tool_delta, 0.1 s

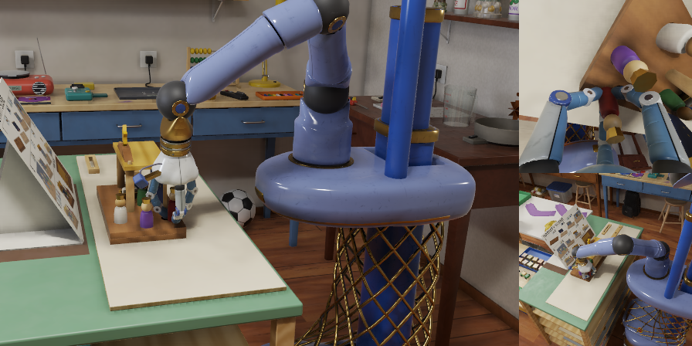R -154 472 1240, -4 97 22, -35 -22 91, 14, tips 0 -13 143, 13 10 144, -14 7 144. Base. Camera 521, 1 29 96, 100 -4 0

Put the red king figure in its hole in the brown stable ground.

R499498503500499502486t500509496i487492493m513494493 B500500500
